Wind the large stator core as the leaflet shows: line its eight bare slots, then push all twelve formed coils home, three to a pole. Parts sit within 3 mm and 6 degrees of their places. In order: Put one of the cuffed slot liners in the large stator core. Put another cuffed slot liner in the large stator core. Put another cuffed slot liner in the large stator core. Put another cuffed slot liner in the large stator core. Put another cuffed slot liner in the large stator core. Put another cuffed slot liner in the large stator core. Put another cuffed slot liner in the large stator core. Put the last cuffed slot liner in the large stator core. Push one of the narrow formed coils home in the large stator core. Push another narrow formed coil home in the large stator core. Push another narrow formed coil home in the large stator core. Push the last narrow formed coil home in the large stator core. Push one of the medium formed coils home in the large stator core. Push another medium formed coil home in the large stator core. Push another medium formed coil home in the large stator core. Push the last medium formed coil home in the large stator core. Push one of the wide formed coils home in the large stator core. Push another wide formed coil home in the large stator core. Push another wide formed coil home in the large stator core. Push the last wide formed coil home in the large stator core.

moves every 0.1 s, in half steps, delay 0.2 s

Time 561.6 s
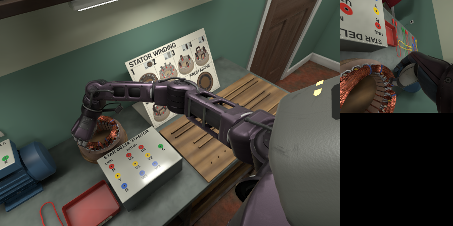C548 R420638348465592515472505404010t513524605i513556605m505537562r492534555l482533550e504594351

Ri500496500
Rt500505498i501495498m500500499
Rt500502500i501497500m501500500
Rt500505499i501495499
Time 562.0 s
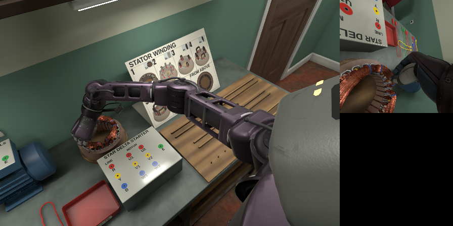C548 R420638348465592515472505404001t513530605i513550606m505537562r492534555l482533550e504594351

Rt501509497i501492497m500500498r500500498l500500498
Rt500499500i499500500m499500500r500499500l501500500
Ri499503501m500500501r500500501l500500501
hold
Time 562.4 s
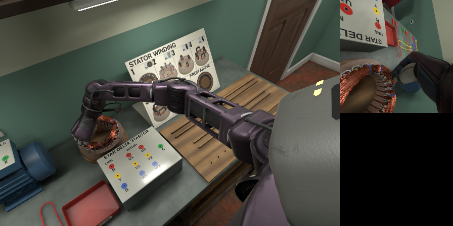C548 R420638348465592515472505404000t513534604i514545605m506537562r492534555l482533550e504594351

hold
R502500497
R501504498
R501508498
R499508497
R501508498
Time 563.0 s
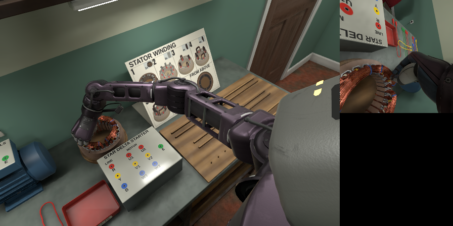C548 R420638348465592515472505404000t513532604i513547605m506537563r492534556l482533550e504594351

R500512500
R500516500
R500500500
hold
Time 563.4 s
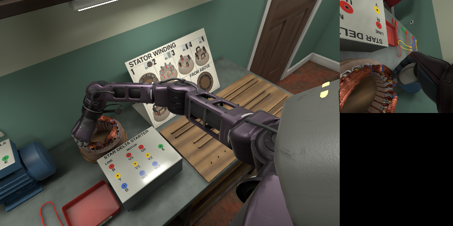C548 R419639347464592515472505404000t513532604i514547605m506537563r492534556l482533550e504594351

R500500500500500500500
hold
hold
hold
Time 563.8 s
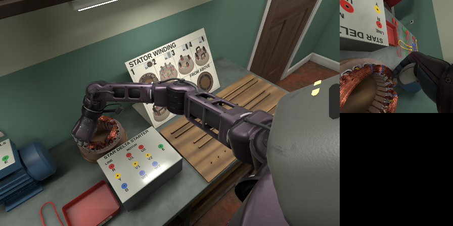C548 R419639348464592515472505404000t513532604i513547605m506537563r492534556l482533550e504594351

R501486498
R501470498t500498500i500501500
R501454498500502500500
R504446498500506500500t500493500i499506500
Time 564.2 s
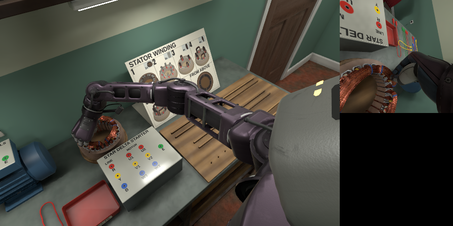C548 R420638348464592515472505404000t513532604i513547605m506537563r492534556l482533550e504594351

R507444504500514500500t500490500i499511500
R512450512498520499500t500494500i499506500
R513454513498524499500t500486500i500514500
R513460510498522499500t500495500i500505500
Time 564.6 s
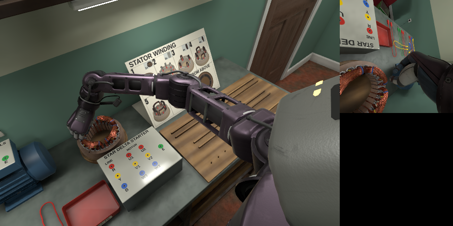C548 R420629348465592516469505405003t513528604i513550605m506537563r492534556l482533550e506589354

R508468510500518500500t500487500i500513500
R505476508500512500500t500491500
R503488502
R503494499500502500500
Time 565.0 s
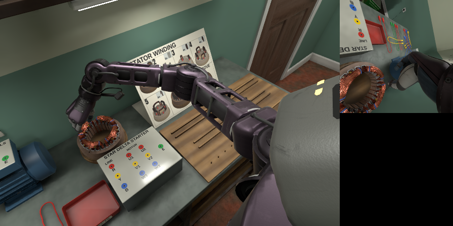C548 R423619352469593521453504412021t513516604i513563606m506537563r492534556l482533550e511586357

Ri500501500
hold
hold
hold
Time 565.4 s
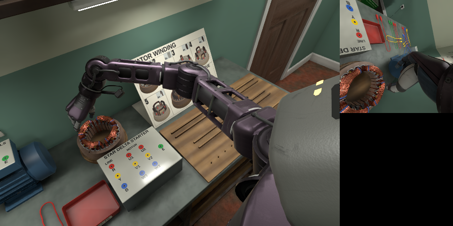C548 R423618353469593522451504413033t513508604i512570605m506537563r492534556l482533550e511585357

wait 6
R520496498500506500500t500498500i500502500
R542490500498512499500t500495500i500505500
R567486505497518501500
R580484511496524500500t500495500i500505500
R584482511496526500500t500496500i500504500
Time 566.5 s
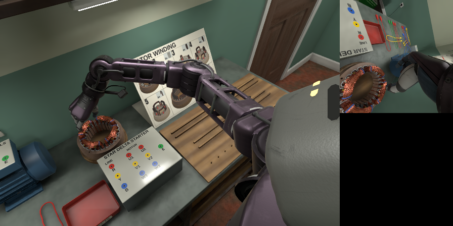C548 R427617353471593523447504415035t512506604i512572606m506537563r492534556l482533550e516585359

R585482507496526500500t500495500i500505500
R586484505496524500500t500495500i500504500
R586486505494524499500t500495500i500504500
R586490505494526499500
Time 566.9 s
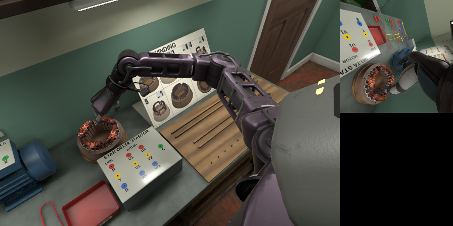C548 R445614356474593526432502426044t512501604i512578606m506537563r492534556l482533550e535582364

R584494504495526497500t500497500i500503500
R586496505495526497500
R584494508495526497500t500497500i500503499
R584494508497526498500
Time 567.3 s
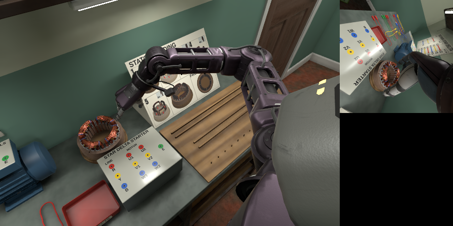C548 R461612357479594526421500438051t512496604i512582606m506537563r492534556l482533550e555577364

R583492506497524498500t500497499i500503499
R583494506496524495500t500499500
R581494509496524495500t500498499i500505498
R576496509495524497500e570466453
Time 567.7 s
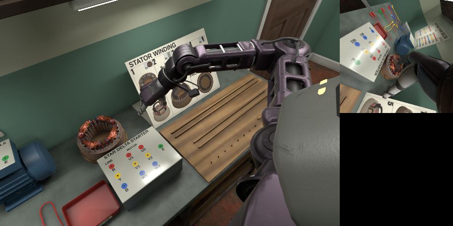C548 R482611359486595527410499457055t512492604i512583606m506537563r492534556l482533550e574569358

R570496507497522498500t500498500i500504499
R555496505497518498500
R538498502498512499500
R519500500
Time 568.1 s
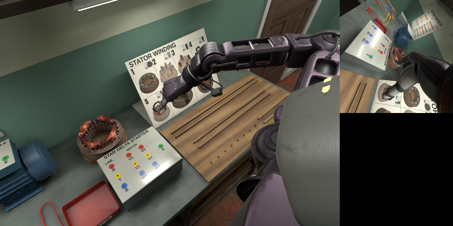C548 R499610361492596526404500473058t512490603i512585605m506537563r492534556l482533550e589562348

hold
R498500499499500497500
R496498500
hold
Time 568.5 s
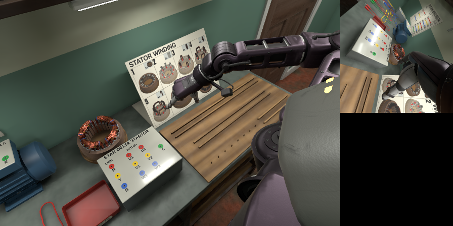C548 R505610361494596526402500478060t512490603i512588604m506537563r492534556l482533550e594559344

hold
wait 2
R497502498
R496502500
hold
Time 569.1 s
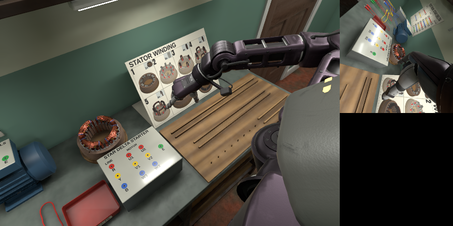C548 R505609362495597525402500478060t512490603i512588604m506537563r492534556l482533550e594559345

hold
hold
hold
hold
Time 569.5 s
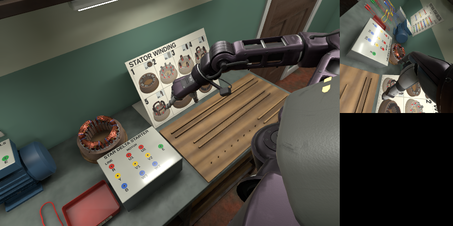C548 R504610362495597525402500478060t512490603i512588604m506537563r492534556l482533550e593560345

hold
hold
hold
hold
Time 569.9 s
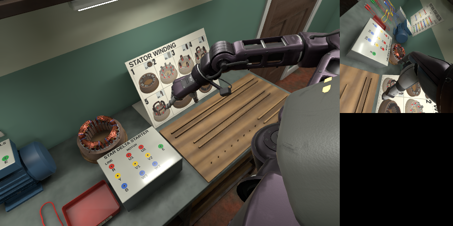C548 R504610362495597525402500478060t512490603i512588604m506537563r492534556l482533550e593560345

hold
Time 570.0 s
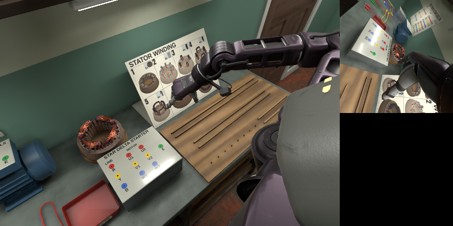C548 R504610362495597525402500478060t512490603i512588604m506537563r492534556l482533550e593560345

hold
hold
hold
hold
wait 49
done
